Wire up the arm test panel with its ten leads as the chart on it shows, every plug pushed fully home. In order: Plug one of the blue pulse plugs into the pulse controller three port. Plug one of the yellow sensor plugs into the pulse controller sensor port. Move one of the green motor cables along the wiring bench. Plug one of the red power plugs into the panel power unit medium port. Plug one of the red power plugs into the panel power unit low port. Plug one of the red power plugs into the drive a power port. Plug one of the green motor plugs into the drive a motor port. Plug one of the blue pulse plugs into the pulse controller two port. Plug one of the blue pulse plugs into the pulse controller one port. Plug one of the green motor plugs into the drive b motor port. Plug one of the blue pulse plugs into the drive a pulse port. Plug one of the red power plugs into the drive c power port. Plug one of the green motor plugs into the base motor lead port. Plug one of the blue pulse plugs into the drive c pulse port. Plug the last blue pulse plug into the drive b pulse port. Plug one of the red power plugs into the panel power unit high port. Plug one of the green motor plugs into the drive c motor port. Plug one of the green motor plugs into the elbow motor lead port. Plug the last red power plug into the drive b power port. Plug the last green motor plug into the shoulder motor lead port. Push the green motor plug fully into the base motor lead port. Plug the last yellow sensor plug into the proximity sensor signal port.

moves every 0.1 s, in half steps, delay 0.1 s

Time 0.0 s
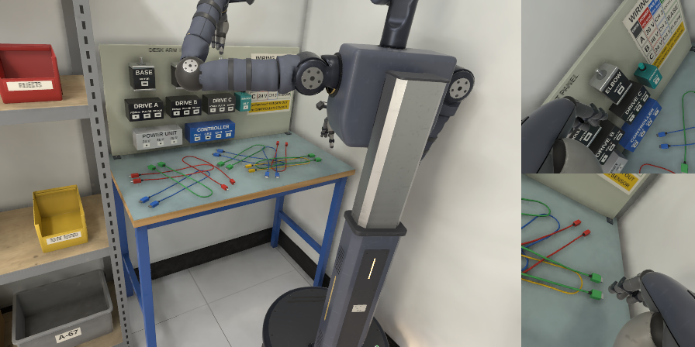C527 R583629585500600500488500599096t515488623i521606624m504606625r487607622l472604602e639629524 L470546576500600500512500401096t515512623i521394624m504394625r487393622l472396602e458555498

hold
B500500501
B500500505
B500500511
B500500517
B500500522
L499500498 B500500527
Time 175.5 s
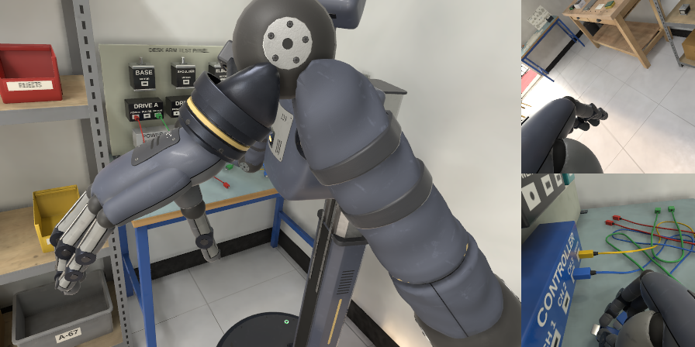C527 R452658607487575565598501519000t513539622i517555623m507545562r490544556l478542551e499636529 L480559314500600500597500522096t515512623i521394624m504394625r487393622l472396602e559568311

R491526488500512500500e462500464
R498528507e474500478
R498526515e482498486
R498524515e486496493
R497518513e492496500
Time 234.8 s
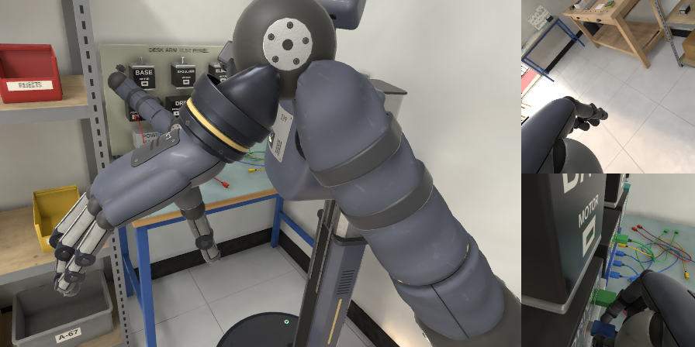C527 R398618585479587545590499544004t515532624i516559626m507545563r490543557l478542551e449604511 L480559314500600500597500522096t515512623i521394624m504394625r487393622l472396602e559568311

hold
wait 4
R496500507t504517494i503480492
R492500510500502500500t506529488i506469485m500500501r500500501l501500501
R491500515t507539480i509461476
R492500517i509460475m499500500
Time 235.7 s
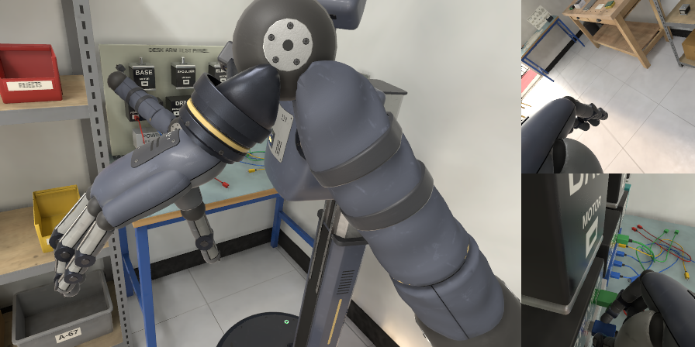C527 R397618585480587545590499543003t515534624i516559626m507545564r490543556l478542551e448602512 L480559314500600500597500522096t515512623i521394624m504394625r487393622l472396602e559568311

R490502519t508538480r500500499
R489504520l500500499
R490504517t511537481m500500499
R491502515
hold
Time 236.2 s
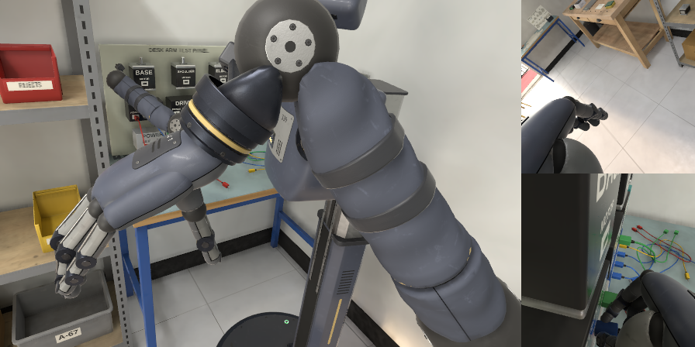C527 R397618587480587545590498543002t512535623i515560626m506545563r490543556l478542551e447601513 L481559314500600500597500522096t515512623i521394624m504394625r487393622l472396602e559568311

R492504517
hold
Rt508537480i509459476r500501500
hold
hold
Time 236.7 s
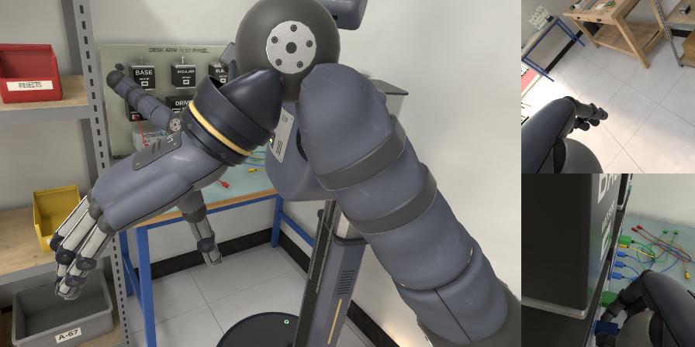C527 R396618587480587545590499543002t512536623i515560626m506545563r490543556l478542551e447601513 L481559314500600500597500522096t515512623i521394624m504394625r487393622l472396602e559568311

hold
R499504504t507525490i506471487
R505504497t502506498i501493498
R503504497t500499500i500501500
R503500495t499499500i500503500
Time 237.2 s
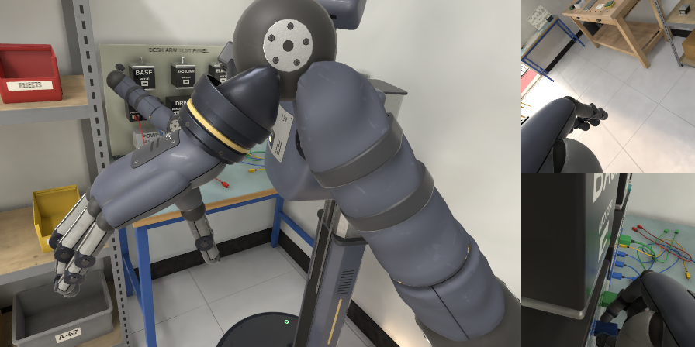C527 R397618587480587545590499543004t512534624i515560626m506545563r490543556l478542551e448602512 L480559315500600500597500522096t515512623i521394624m504394625r487393622l472396602e558568311

R513490488500496500500t499498500i499504500e503508479
R524480479500494500500t500496500i499505500m500500501r500499501l500500501e504514460
R532470471500492500500t502492500i499507500m500499505r500498503l500499504e509522456
R537468466500490500500t503493500i500505499m500499504r500497505l500499503
R533470469500490500500t503496500m500499507r500498506l501498505
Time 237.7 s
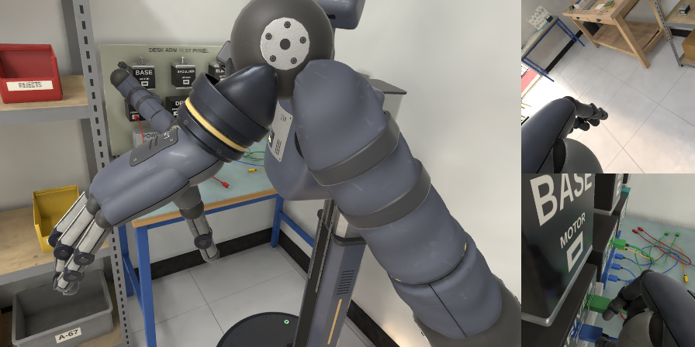C527 R402614581477587544588499548014t512527624i515568626m506544566r490542558l478541553e450607503 L480559314500600500597500522096t515512623i521394624m504394625r487393622l472396602e559568311

R525478475500492500500m500500504r500500504l501500503
R513488486m500501504r500500502l500500503
Rm500500502r500500502l500500502
Rm500500502r500500502
Rm500500502r500500502
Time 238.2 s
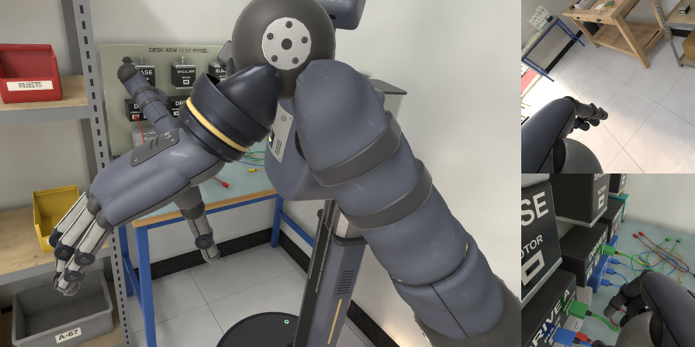C527 R406610577475587542585499552017t514525624i515570625m506544571r490540564l478540558e452609500 L480559314500600500597500522096t515512623i521394624m504394625r487393622l472396602e559568311

R500500500m500500502r500500502l501500501
R500502500e504496499 L500494500e500494500
Rm500500502e506492498 L500484500e500486500
R500502500l500499501e509486496 L500476500e500476500
Re509484496 L501470502e500472500
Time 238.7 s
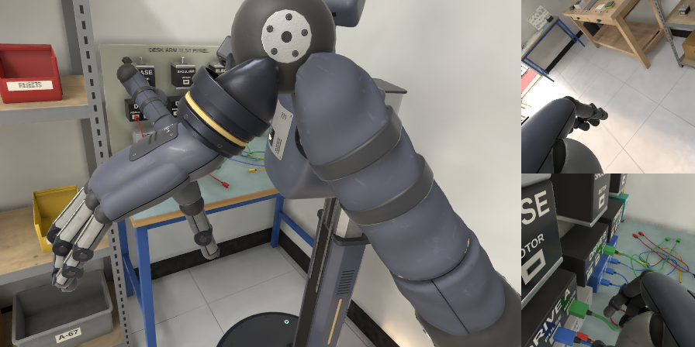C527 R406610577475587543586499552017t514525624i515570625m507544574r490540566l479540559e453607500 L480557314500600500597500522096t515512623i521394624m504394625r487393622l472396602e559564311

R500500500e512482497 L501468502e500468500
Re510482497 L502472499e500472500
R500498500e508484498 L500476500e500476500
Re504490499 L500486500
L500494500
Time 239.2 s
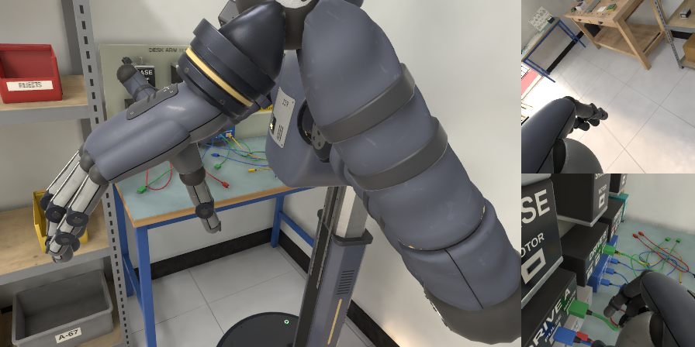C527 R406610577475587542586499552017t514525624i515570625m507544574r490540566l478539560e455603499 L480549315500600500597500522096t515512623i521394624m504394625r487393622l472396602e558558311

hold
hold
hold
R516502490502490499500t501500500
R531508477502480499500t501509498i501491498m500500498r500500499l501500499
R541514467502472501500t501502500i500498500m499500500r500499500l501500500
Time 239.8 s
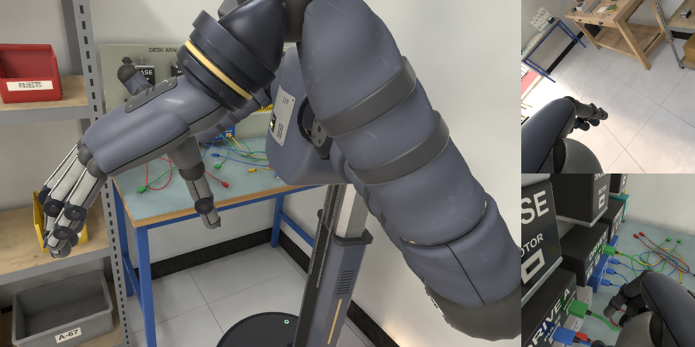C527 R408610575473587542583499556017t515525624i515570625m507544574r490540566l478539560e459607496 L480549315500600500597500522096t515512623i521394624m504394625r487393622l472396602e558558311

R544516464501466502500t501510498i501489498m500500499r500500499l500500499
R544518470501464502500t500497501i500503501m500500501r500500501l500500501e575560487
R538518480502462501500t501508499i501491498m500500499r500501499l500501499e579558509
R533520491502462501500t499495502i499505502m500500501r500500501l500500501e581554526
R530520494501462502500i499504501e575544528
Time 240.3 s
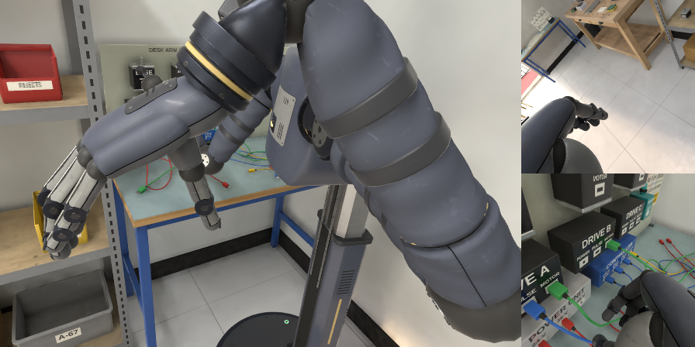C527 R419615567459586532560499580005t516532623i516561624m506544573r490540566l479539559e479623494 L480549314500600500597500522096t515512623i521394624m504394625r487393622l472396602e558558311

R530518496501464502500e569536519
R530516496501464502500e568528513
R530514496501462502500t500499500e578528531
R530516496501462502500e591526557
R532518496501462502500e601522569
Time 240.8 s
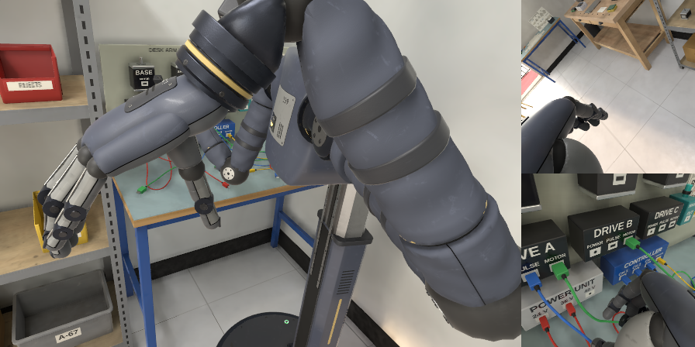C527 R426619566449585517529499596013t515527624i515567625m506544575r490540567l478539560e500631503 L480549314500600500597500522096t515512623i521394624m504394625r487393622l472396602e558558311

R531516494499462502500e605510572
R530516494499464502500e608498575
R530518494499464502500e613488576
R529518492499462502500e613476576
R527516493499462502500e610464573
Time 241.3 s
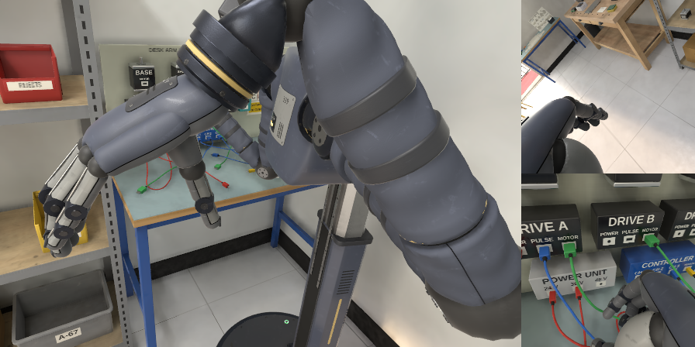C527 R434624563445584498495499600013t515527624i515567625m506544575r490540567l478539560e529630523 L480549314500600500597500522096t515512623i521394624m504394625r487393622l472396602e558558311

R526518495499462502500e598462553
R526516497499462504500e585464532
R526516497499462502500
R526518497499462502500
R526518495499462502500
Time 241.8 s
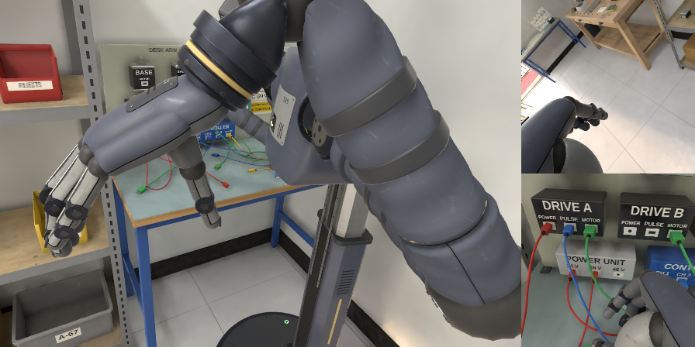C527 R441629561448583478460500592013t515527624i515567625m506544575r490540567l478539560e552619534 L480549314500600500597500522096t515512623i521394624m504394625r487393622l472396602e558558311

R526518495499462502500
R528518495497462503500e549458522
R528518495497464503500
R528516495499464502500
R526516495498462501500
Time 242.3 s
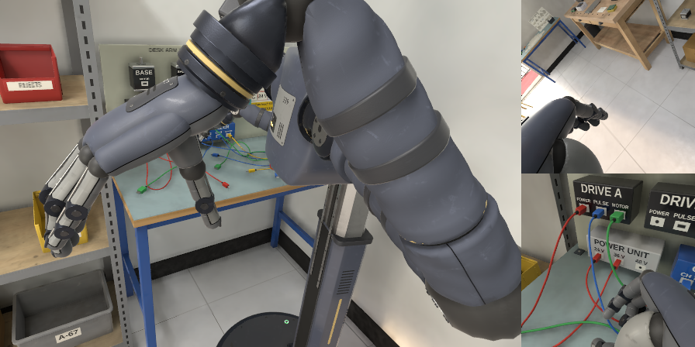C527 R449633559457581460431500572013t515527624i515567625m506544575r490540567l478539560e565607542 L480549315500600500597500522096t515512623i521394624m504394625r487393622l472396602e558558311

R526518497496462501500e515468525
R524518498497464503500e504488509
R523516494497462503500e502486514
R525514492498462501500e497482521
R527516493498462501500
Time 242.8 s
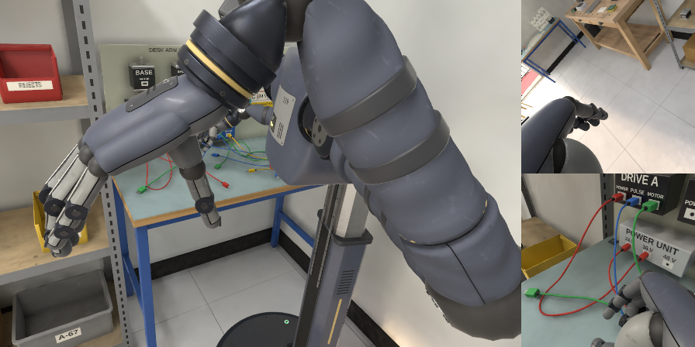C527 R457638557473580446410500544013t515527624i515567625m506544575r490540567l478539560e567600547 L480549315500600500597500522096t515512623i521394624m504394625r487393622l472396602e558558311

R527516493498462501500
R527516493498462501500
R525518492498462501500
R524518490496462499500
R522518490496462499500
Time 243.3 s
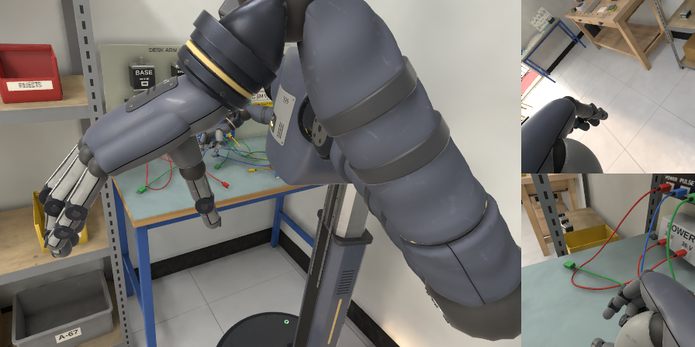C527 R465642555493578438401500510013t515527624i515567625m506544575r490540567l478539560e563599552 L480549315500600500597500522096t515512623i521394624m504394625r487393622l472396602e558558311

R522518490498462501500
R524518490498462501500
R525518492498462499500
R525518492498462499500
R525516492498464499500
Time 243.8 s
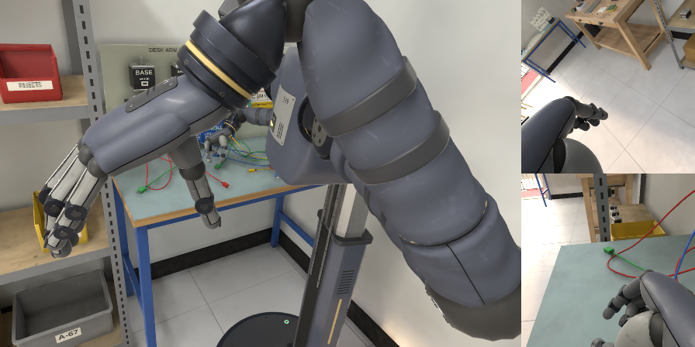C527 R472647552516577438403500475013t515527624i515567625m506544575r490540567l478539560e556599558 L480549315500600500597500522096t515512623i521394624m504394625r487393622l472396602e558558311

R524516490498464499500
R522516490499462498500
R522516490499462498500
R524516490498464499500
R524516490498466499500
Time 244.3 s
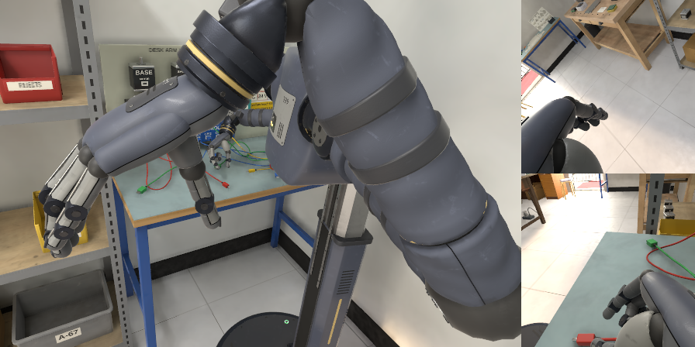C527 R479652550537576446418500443013t515527624i515567625m506544575r490540567l478539560e549598563 L480549315500600500597500522096t515512623i521394624m504394625r487393622l472396602e558558311

R518512491499472498500
R513508493499478498500
R507506496
R502502499
R500500500500500500500
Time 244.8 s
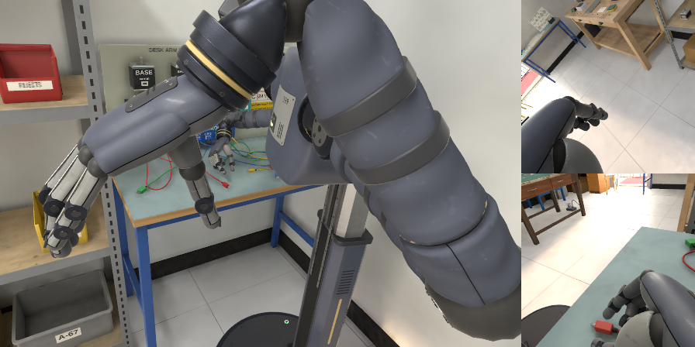C527 R483654548548574454430500428013t515527624i515567625m506544575r490540567l478539560e545597565 L480549315500600500597500522096t515512623i521394624m504394625r487393622l472396602e558558311

hold
R499502498
R495514487
R490530476
R490540476502500499500
R493544479
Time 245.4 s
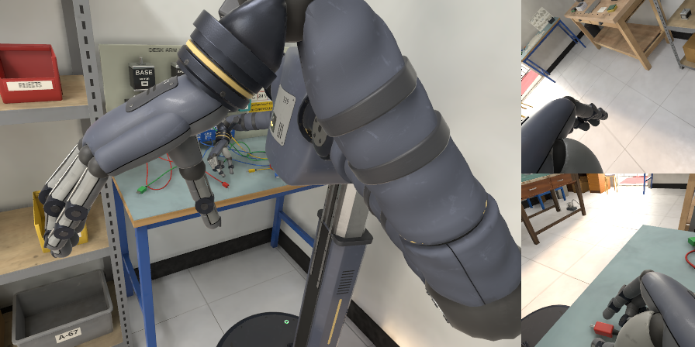C527 R482659545548574454430501428013t515527624i515567625m506544575r490540567l478539560e544600563 L480549315500600500597500522096t515512623i521394624m504394625r487393622l472396602e558558311

R495538487
R497528495
R498516499
R500506500500500500500
hold
